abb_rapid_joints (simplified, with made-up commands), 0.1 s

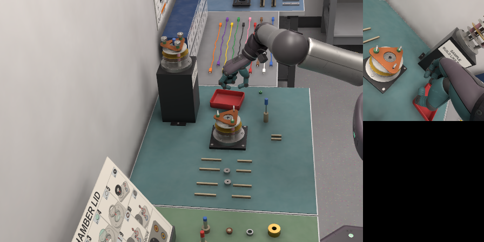R joints -18 65 -72 99 106 74 -102, 566 -168 140, 1 0 -100, 96 29 1, 13, tips 18 27 106, 17 67 107, 7 44 74, -10 40 66, -22 39 59. Torso joints 754. Base. Camera 308 1378 1180, 23 -77 -60, -97 -23 -8
MoveAbsJ [-17.9,64.6,-71.7,99.2,105.5,73.7,-102.4], v10, fine, tool0;
g_MoveTo 13.3;
Set_thumb [17.8,27.0,106.3];
Set_index [17.3,67.1,107.2];
Set_middle [6.7,43.5,73.6];
Set_ring [-9.9,40.1,65.9];
Set_little [-21.7,38.9,59.3];
Set_torso [753.9];
Set_base [0.0,0.0,0.0];

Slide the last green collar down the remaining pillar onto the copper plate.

MoveAbsJ [-11.0,65.6,-71.6,97.8,105.5,76.0,-104.7], v300, fine, tool0;
g_MoveTo 14.0;
Set_thumb [17.8,26.8,105.9];
Set_middle [6.7,43.6,73.6];
Set_ring [-9.9,40.1,66.1];
Set_little [-21.6,38.9,59.4];
Set_base [-0.2,0.0,0.0];
